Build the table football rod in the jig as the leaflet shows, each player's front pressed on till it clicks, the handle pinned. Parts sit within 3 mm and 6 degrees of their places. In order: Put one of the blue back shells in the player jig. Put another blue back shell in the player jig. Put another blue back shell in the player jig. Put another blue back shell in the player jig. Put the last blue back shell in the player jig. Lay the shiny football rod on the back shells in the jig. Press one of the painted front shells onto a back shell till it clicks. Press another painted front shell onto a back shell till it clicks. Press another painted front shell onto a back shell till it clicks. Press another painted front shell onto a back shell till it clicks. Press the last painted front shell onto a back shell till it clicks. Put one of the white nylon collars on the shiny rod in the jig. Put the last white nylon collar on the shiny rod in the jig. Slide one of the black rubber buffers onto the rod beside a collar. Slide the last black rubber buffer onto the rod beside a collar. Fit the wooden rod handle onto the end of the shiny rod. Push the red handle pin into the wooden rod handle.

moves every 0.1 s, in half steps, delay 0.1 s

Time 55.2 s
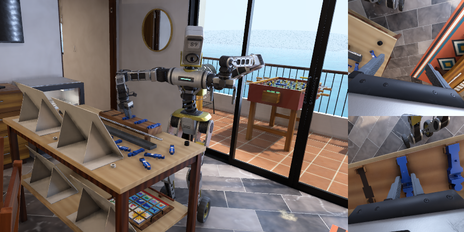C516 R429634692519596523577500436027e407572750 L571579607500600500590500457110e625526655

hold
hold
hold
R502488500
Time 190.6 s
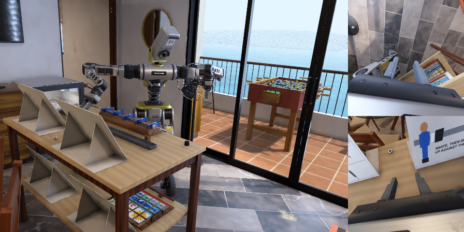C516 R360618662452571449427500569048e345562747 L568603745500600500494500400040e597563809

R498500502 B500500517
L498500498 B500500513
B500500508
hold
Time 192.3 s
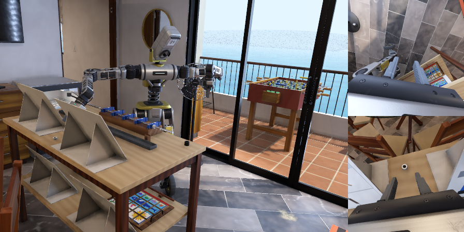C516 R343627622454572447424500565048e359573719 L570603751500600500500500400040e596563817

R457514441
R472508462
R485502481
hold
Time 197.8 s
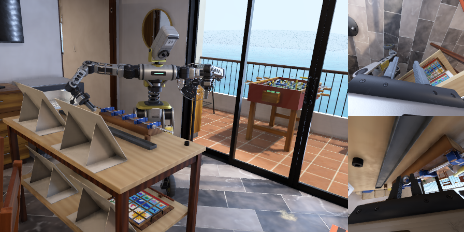C516 R368623692571571497505499600022e341559763 L563603737500600500487500401040e598563795

R498500500 B500500428
L500500500 B500500424
B499500422
R500500502 B499500421
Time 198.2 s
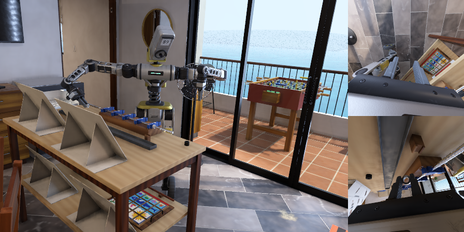C516 R350623712569571483524499597022e338559784 L551603720500600500468500405040e597563774

R500500502 B500500422
B500500425
B500500430
B500500436
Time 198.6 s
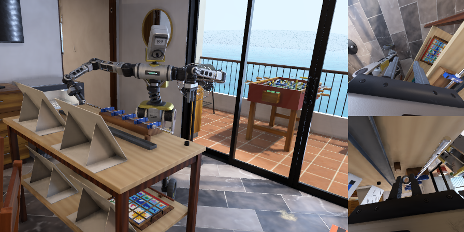C516 R335623742563571468546499589022e339559815 L532604703500600500447500415040e589563744

B500500444
R500500498 B500500453
B500500463
R502500498 L502500500 B500500474
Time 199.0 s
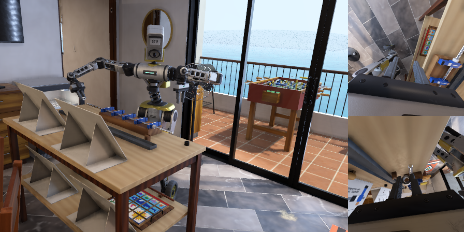C516 R328623765557571457560500580022e345559836 L515603693500600500433500426040e579563724

R502500498 B500500485
R500500496 L502500500
hold
hold
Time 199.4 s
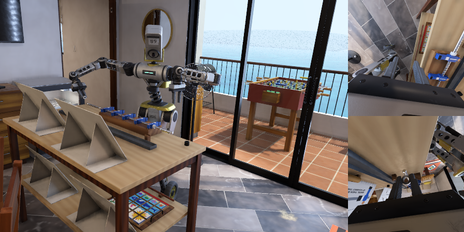C516 R327623772554571455564500576022e347559842 L510603691500600500429500429040e575563719

hold
hold
R500500500
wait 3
R504520494
R509540488
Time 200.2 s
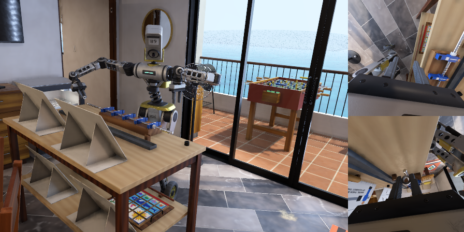C516 R327623772554571455564499577022e347559842 L510603691500600500430500429040e575563719

R513548485500498500500
R513544483
R515530485
R515514487
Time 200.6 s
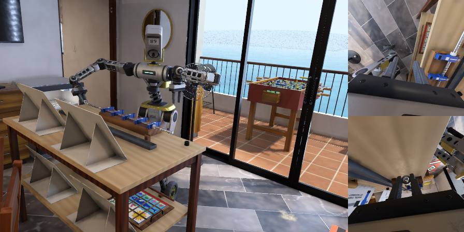C516 R329632769555571455564499577022e345562839 L510603691500600500430500429040e575563719

R515504489500500502500
R513500489
R513498491
R511500491
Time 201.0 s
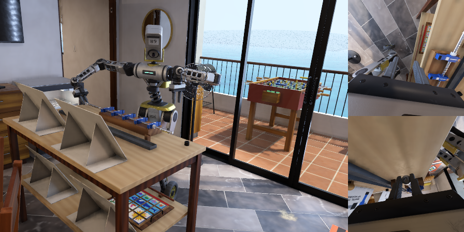C516 R332634766554571455564500577022e345562839 L510603691500600500429500429040e575563719

R506500494
hold
hold
R500500500
R504500496
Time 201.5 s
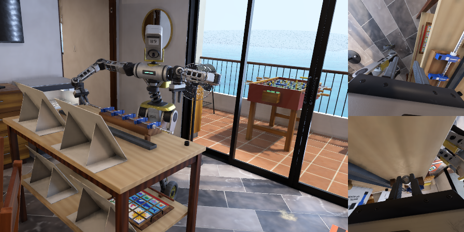C516 R333634765554571455564500577022e345562839 L510603691500600500429500429040e575563719

R521500483
R542500466
R561500451
R569500442
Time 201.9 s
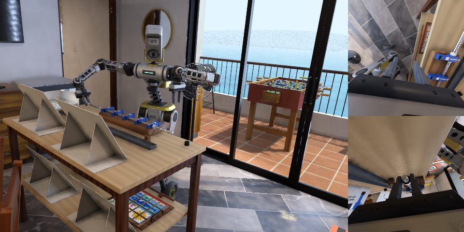C516 R340634760554571455564500577022e345562839 L510603691500600500429500429040e575563719

R574500440
R574500440
R576500440
R574500438
